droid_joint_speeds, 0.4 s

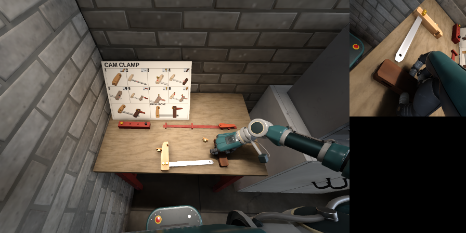R joints 26 72 -62 103 106 -47 -83, 359 -245 9, 3 1 -100, 1 100 1, 19, tips 17 23 107, 17 69 108, 7 45 62, -10 43 56, -22 42 50. Torso joints 796. Base. Head -5 55. Camera 124 -11 676, 57 -4 -82, -8 -100 0

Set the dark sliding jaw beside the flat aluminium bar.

[0.00, -0.01, 0.00, -0.01, 0.00, 0.00, -0.01, 0.79, -0.001, -0.031, 0.009, -0.005, 0.033, 0.012, 0.000, 0.000, 0.000, 0.000, 0.000, 0.000, 0.000, 0.000, 0.000, 0.000, 0.000, 0.000, 0.000, 0.00, 0.00]
